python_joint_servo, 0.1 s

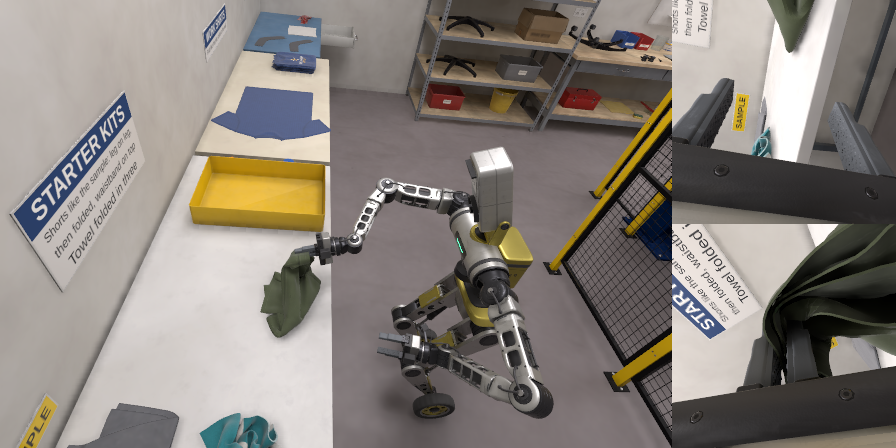R joints 90 18 -103 82 4 -55 -154, 682 -22 997, 98 14 -16, -19 26 -95, 7. L joints 41 89 -95 136 -67 -49 39, 388 265 881, 95 -28 -12, -12 3 -99, 80. Torso joints 346. Base. Camera 687 883 2010, -10 -72 -68, -99 4 11
right.servo_j([1.568, 0.312, -1.798, 1.439, 0.062, -0.965, -2.690])
right.gripper.move(0.007)
left.servo_j([0.717, 1.551, -1.661, 2.368, -1.176, -0.860, 0.688])
left.gripper.move(0.080)
torso.move(0.346)
base.move(0.000, 0.000, 0.000)

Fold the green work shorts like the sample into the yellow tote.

right.servo_j([1.525, 0.355, -1.787, 1.483, -0.002, -0.987, -2.616])
right.gripper.move(0.006)
left.servo_j([0.717, 1.551, -1.661, 2.368, -1.177, -0.862, 0.689])
